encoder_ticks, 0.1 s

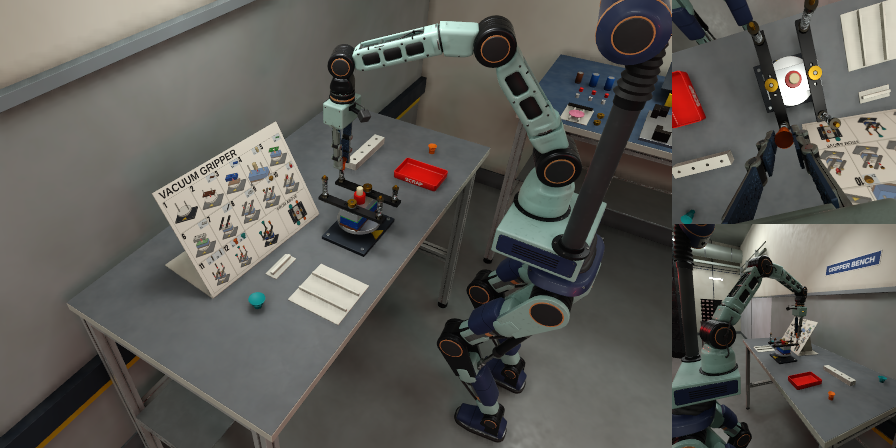R joints -23 30 0 77 0 72 23, 543 216 1045, 0 0 -100, 0 100 0, 27. Torso joints 330. Base. Camera -103 1245 1857, 41 -63 -65, -84 -54 0
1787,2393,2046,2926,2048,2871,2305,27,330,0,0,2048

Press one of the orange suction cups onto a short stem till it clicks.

1787,2392,2046,2919,2048,2880,2305,0,330,0,0,2048
